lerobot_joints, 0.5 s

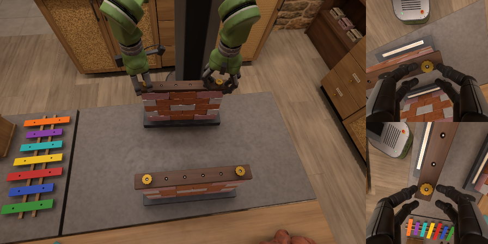R joints -12 22 56 28 50 -134 28, 612 -89 265, 0 0 -100, 84 55 0, 36, tips 18 -26 147, 18 26 147, -18 25 146, -18 -26 147. L joints -4 0 85 20 49 -133 -42, 556 166 266, -1 0 -100, 8 100 0, 36, tips 18 26 146, 18 -26 146, -18 -26 147, -18 25 146. Torso joints 818. Base. Camera 999 124 782, -47 -8 -88, -21 98 2
{"right_j1.pos": -11.5, "right_j2.pos": 22.1, "right_j3.pos": 55.9, "right_j4.pos": 27.9, "right_j5.pos": 49.9, "right_j6.pos": -134.0, "right_j7.pos": 28.0, "right_grip.pos": 29, "right_thumb_x.pos": 18.5, "right_thumb_y.pos": -26.0, "right_thumb_z.pos": 146.6, "right_index_x.pos": 18.4, "right_index_y.pos": 26.2, "right_index_z.pos": 146.8, "right_middle_x.pos": -18.4, "right_middle_y.pos": 25.3, "right_middle_z.pos": 146.3, "right_ring_x.pos": -18.4, "right_ring_y.pos": -25.7, "right_ring_z.pos": 146.6, "left_j1.pos": -3.8, "left_j2.pos": -0.1, "left_j3.pos": 84.7, "left_j4.pos": 20.2, "left_j5.pos": 48.8, "left_j6.pos": -132.6, "left_j7.pos": -42.0, "left_grip.pos": 29, "left_thumb_x.pos": 18.4, "left_thumb_y.pos": 26.2, "left_thumb_z.pos": 146.5, "left_index_x.pos": 18.4, "left_index_y.pos": -26.0, "left_index_z.pos": 146.4, "left_middle_x.pos": -18.4, "left_middle_y.pos": -25.6, "left_middle_z.pos": 146.6, "left_ring_x.pos": -18.4, "left_ring_y.pos": 25.3, "left_ring_z.pos": 146.2, "t1.pos": 817.8, "forward.pos": 0.0, "left.pos": 0.0, "turn_left.pos": 0.0}

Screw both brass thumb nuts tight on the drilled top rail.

{"right_j1.pos": -13.1, "right_j2.pos": 27.4, "right_j3.pos": 44.8, "right_j4.pos": 35.9, "right_j5.pos": 52.5, "right_j6.pos": -137.8, "right_j7.pos": -30.4, "right_grip.pos": 29, "right_thumb_x.pos": 18.5, "right_thumb_y.pos": -25.8, "right_thumb_z.pos": 146.5, "right_index_x.pos": 18.4, "right_index_y.pos": 26.1, "right_index_z.pos": 146.9, "right_middle_x.pos": -18.4, "right_middle_y.pos": 24.7, "right_middle_z.pos": 146.2, "right_ring_x.pos": -18.4, "right_ring_y.pos": -25.6, "right_ring_z.pos": 146.4, "left_j1.pos": -1.9, "left_j2.pos": -2.8, "left_j3.pos": 95.0, "left_j4.pos": 8.3, "left_j5.pos": 44.0, "left_j6.pos": -125.0, "left_j7.pos": 15.1, "left_grip.pos": 29, "left_thumb_x.pos": 18.4, "left_thumb_y.pos": 27.0, "left_thumb_z.pos": 146.7, "left_index_x.pos": 18.4, "left_index_y.pos": -26.6, "left_index_z.pos": 147.0, "left_middle_x.pos": -18.4, "left_middle_y.pos": -25.4, "left_middle_z.pos": 146.4, "left_ring_x.pos": -18.4, "left_ring_y.pos": 24.7, "left_ring_z.pos": 146.1, "t1.pos": 817.9, "forward.pos": -0.2, "left.pos": -0.1, "turn_left.pos": 0.0}
